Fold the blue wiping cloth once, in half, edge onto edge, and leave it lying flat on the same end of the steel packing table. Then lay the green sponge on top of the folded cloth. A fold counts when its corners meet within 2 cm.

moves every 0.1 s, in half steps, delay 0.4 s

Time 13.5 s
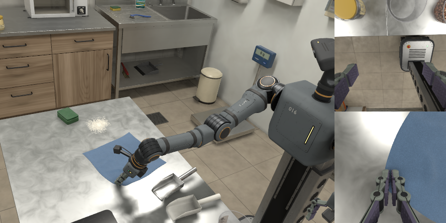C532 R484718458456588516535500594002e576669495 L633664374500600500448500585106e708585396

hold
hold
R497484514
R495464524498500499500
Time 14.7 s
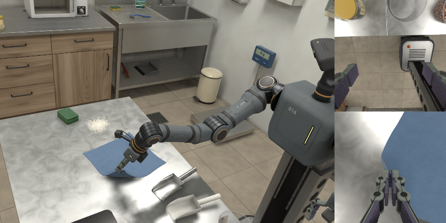C532 R483708465456589512538506592002e576675501 L633664374500600500448500585106e708585396

R559472579460520495500
R559484570460516486500
R556496562460510482500
R553504554458506481500
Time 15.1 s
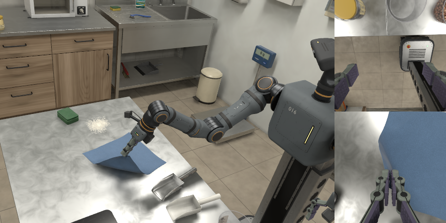C532 R488697479453588497549529582002e577685513 L633664374500600501448500585106e708585396

R552510549458504490500
R551514541459508502500
R557520538465516511500
R562524533474524516500
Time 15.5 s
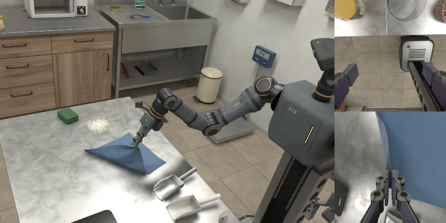C532 R496694490457588482557543570002e577691532 L633664374500600500448500585106e708585396

R552520522485520512500
R533512510492514507500
R514504503
hold
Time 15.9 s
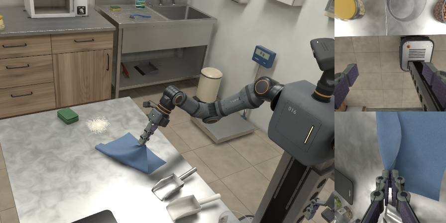C532 R504697497454582467560556557002e582692557 L632664375500600500448500585106e708585396

hold
hold
hold
hold
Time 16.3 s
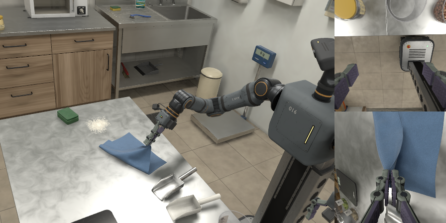C532 R509699498448579467561562549002e589690570 L633664375500600500448500585106e708585396

hold
R523502498495506502500
R544506493487512504500
R562516493481518506500
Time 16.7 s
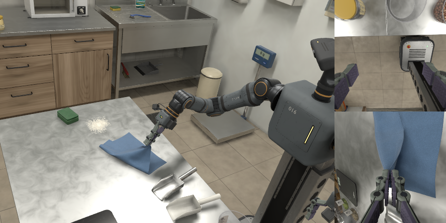C532 R509699498448579467562562549002e589690570 L633664375500600500448500585106e708585396

R565528495479520505500
R559542498478520504500
R548550502479518505500
R534540504485512504500
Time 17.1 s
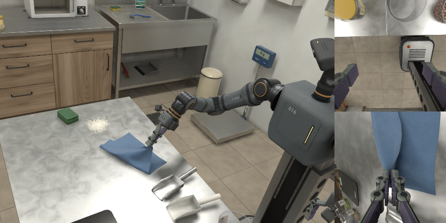C532 R512700498446577466563564545002e590690573 L632664374500600500448500585106e708585396

R521524502490506502500
hold
hold
R502498501
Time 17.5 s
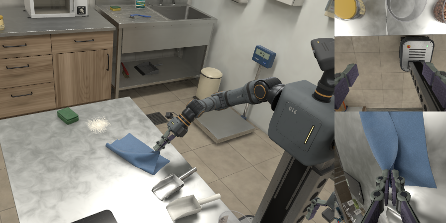C532 R521706498439571464565570530002e598687582 L633664375500600500448500585106e708585396

hold
hold
hold
hold
R502498501
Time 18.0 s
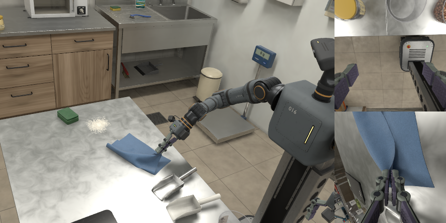C532 R522708498439570463565571527002e600686585 L633664374500600500448500585106e708585397

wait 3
R515498505502500501500
R527500509
R538504513504498502500
R542508514505498503500
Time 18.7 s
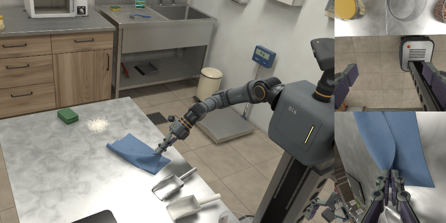C532 R522708498439570463565571527002e600686585 L633664375500600500448500585106e708585397

R542516514505498503500
R538522513505498503500
R530530511506498501500
R524534510508496502500
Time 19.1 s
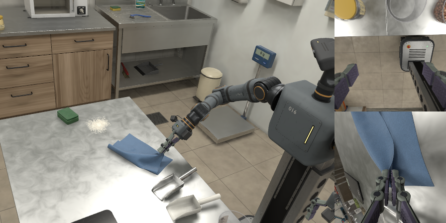C532 R526709499438570464564571528002e600682589 L633664375500600500448500585106e708585397

R516526508
hold
hold
hold
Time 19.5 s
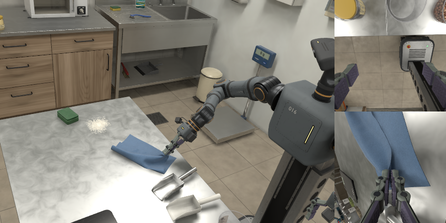C532 R531712500438570465563571531002e601676593 L633664375500600500448500585106e708585396

R502500501
hold
hold
hold
R502494501500500500516
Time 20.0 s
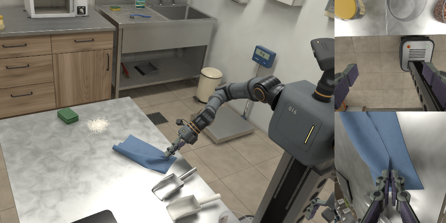C532 R533715501438570466562571534002e604680593 L633664375500600500448500585106e708585397

R502490501
R502488501
R503490504
R510490507502502501500
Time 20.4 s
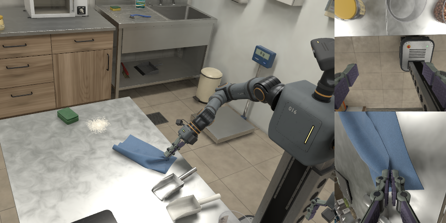C532 R532715501438571466562571534002e605680592 L633664375500600500448500585106e708585397

R519492512
R526492515504504502500
R529488514506504501500
R522462514512502495500
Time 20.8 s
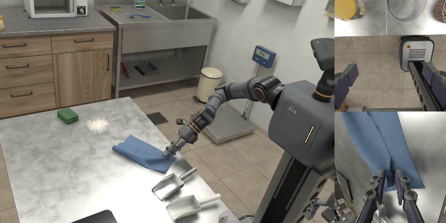C532 R533714501438571466562571534018e603679593 L633664375500600500448500585106e708585397

R510436512520498488500e440418499
R478432516525488481500e439418492
R448444523527480478503
R423462528523470476503
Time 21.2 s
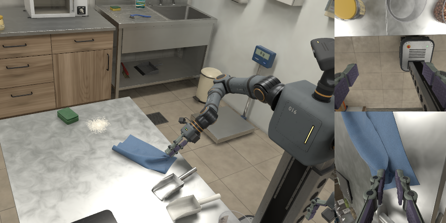C532 R535713503437571469562571534018e600670597 L633664375500600500448500585106e708585396

R411472529519466476500
R406480526520466474500
R403484523522466473500
R405490519526466471500
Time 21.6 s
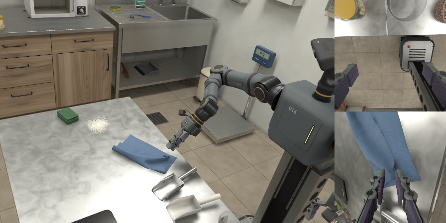C532 R534705505443579475566561544018e591658596 L633664374500600500448500585106e708585396

R405496515529466470500
R407504516531466471500
R406512517531466473500
R404518521531468473500
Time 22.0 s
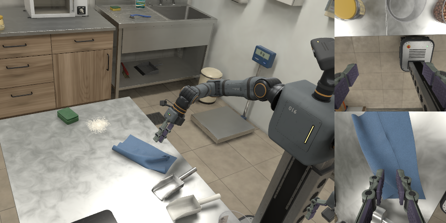C532 R518701510459588476564547561021e588676585 L633663375500600500448500585106e708585396

R405520524531468473500
R410520524531472475500
R417518523530472477500
R432526519527476482500
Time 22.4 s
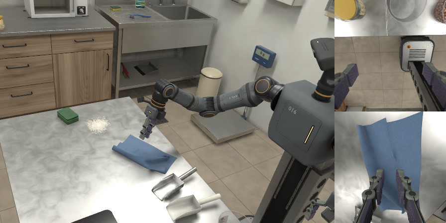C532 R503701513478596484557526578021e577686558 L632664374500600500448500585106e708585396

R450542515522482488500
R470550510516488495500
R485540508510494498500
hold
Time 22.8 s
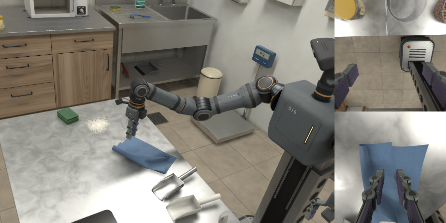C532 R487705516494600496546507589021e565674537 L632664375500600500448500585106e708585396

hold
hold
hold
hold
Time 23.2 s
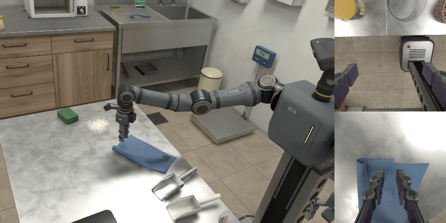C532 R481711517501600504538496592021e560661529 L632664374500600500448500585106e709585396

R504500502
R504504502
R504508502499502502500
R504512502
R504512502502504501500
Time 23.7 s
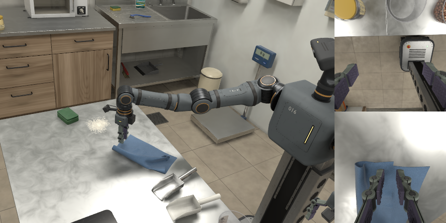C532 R480712518501600505538495592021e560660528 L633664375500600500448500585106e708585396

R504512502502504501500
R504512500
R504512502
R504512502499502502500
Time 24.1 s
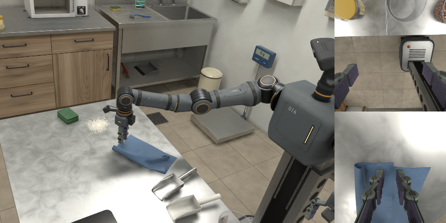C532 R480714518500600505539495592021e560660528 L632664375500600500448500585106e708585396

R504510502
R504510502
R504510500
R504512500
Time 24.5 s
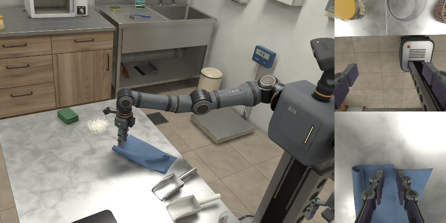C532 R480716518500600506540494591021e560661528 L632664374500600500448500585106e708585396

R504512500
R504498502
hold
hold
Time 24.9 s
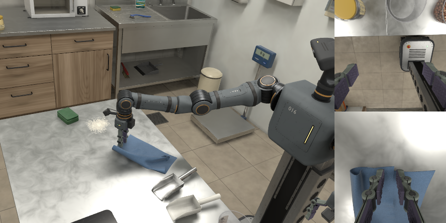C532 R480718518500600506541495591021e561661528 L633664375500600500448500585106e708585396

hold
hold
R506498501
R506498501500500500493
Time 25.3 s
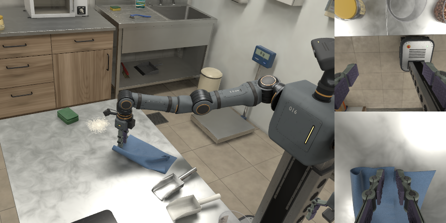C532 R480718518499600505541496591021e561661528 L633664374500600500448500585106e708585396

R504498500
R502498496500500500487
R501498494
R501498489500500500492
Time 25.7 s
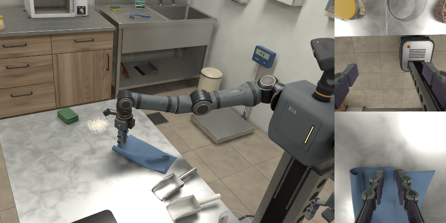C532 R480718518499600505541495591021e561661528 L633664374500600500448500585106e708585396

R501498489
R501498489500500500495
hold
R502496496
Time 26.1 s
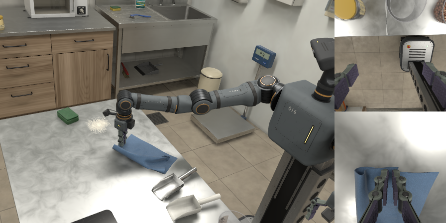C532 R479718517500600505541495591005e560660528 L633664375500600500448500585106e708585396

R503496499
hold
hold
hold
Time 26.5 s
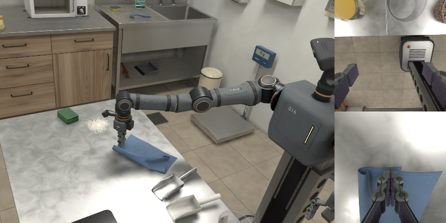C532 R479718515500600505541495591000e560656526 L632664375500600500448500585106e708585396

hold
hold
R506498501500500500521
R506494501
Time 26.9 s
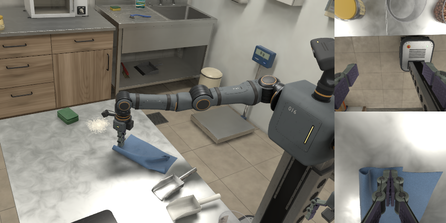C532 R479718515500600506541495591000e559654525 L633664375500600500448500585106e708585396

R506488501
R506486505498502499500
R506488510496502500500
R506490514493504501500
R508492515492502503500
R510494516493502501500
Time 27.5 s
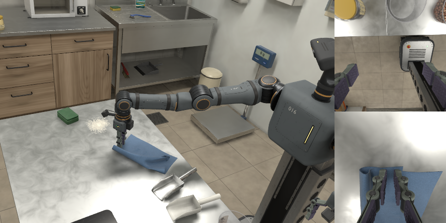C532 R479717515500600506541495591018e559654525 L632664375500600500448500585106e708585396

R510496516493502501500
R508498515493502501500
R507500513
R507502508496502500500
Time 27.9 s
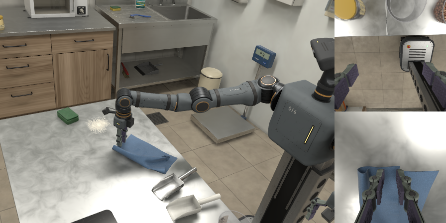C532 R479716517499600502542498591021e560658527 L633664375500600500448500585106e708585396

R506504505
R505506503
R504506502
R504506502
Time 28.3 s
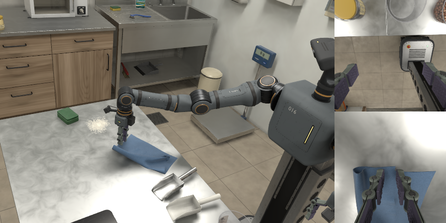C532 R480716519499600499543501590021e561663531 L633664375500600500448500585106e708585396

R504504502
R504506500
R504506500
R504506500
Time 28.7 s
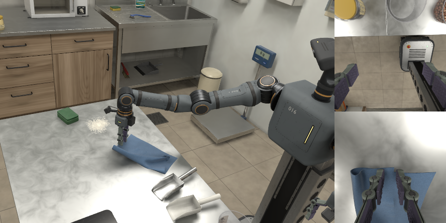C532 R480717519499600498544502590021e561663532 L632664375500600500448500585106e708585396

R504506500
R504498502
hold
hold
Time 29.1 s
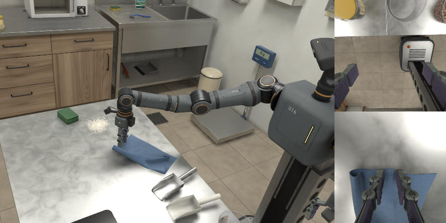C532 R480718519499600498544502590021e561663532 L633664375500600500448500585106e708585396

hold
hold
hold
R503498499500500500496
R502498496500500500490
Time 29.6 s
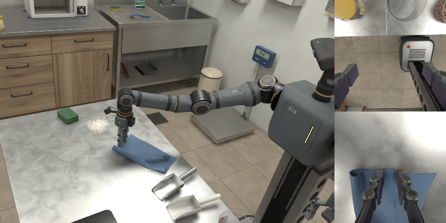C532 R480718519499600498544502590021e561663532 L633664374500600500448500585106e708585396

R501498494500500500490
hold
hold
R503498499
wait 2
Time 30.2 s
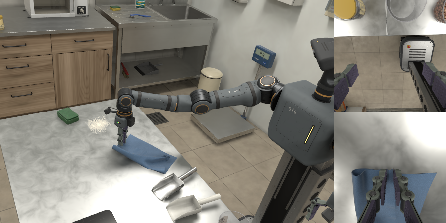C532 R479718519499600498544502590011e561662531 L633664375500600500448500585106e708585396

hold
hold
hold
hold
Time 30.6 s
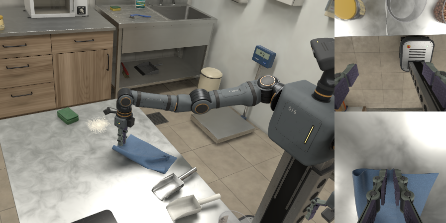C532 R479718518499600498544502590011e561662531 L632664375500600500448500585106e708585396

hold
R506500501
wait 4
R503500499500500500496
R502500496500500500494
R503500495500500500494
R503500495
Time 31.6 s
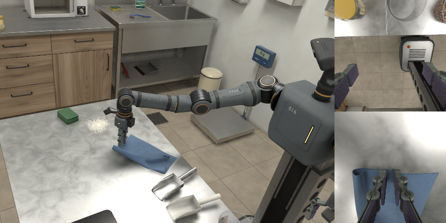C532 R479718518499600498544502590011e561662531 L633664375500600500448500585106e708585396

R502500496
hold
hold
hold
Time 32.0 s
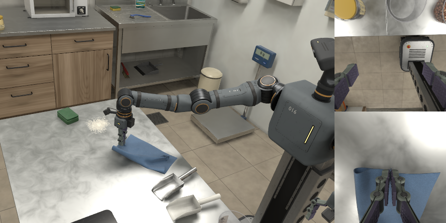C532 R479718518499600498544502590002e560661530 L633664375500600500448500585106e708585396

hold
R509480500489500504500
R517458502478498504500
R525432499470498507500
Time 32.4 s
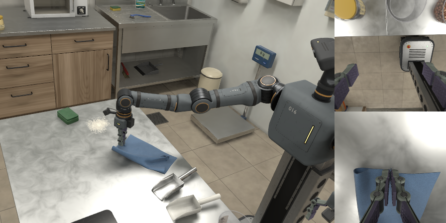C532 R479718517499600498544502590002e560660530 L633664375500600500448500585106e708585396

R532414498466496505500
R535404497466496505500
R534402504466496505500
R529410519462496505500
R526424538459496506500
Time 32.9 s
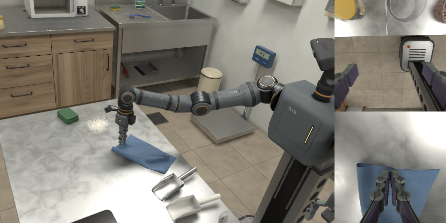C532 R480714517497599490543510590002e562667535 L632664374500600500448500585106e708585396

R522452558454496506500
R518480570454496506500
R513496558464498504500
R509500536
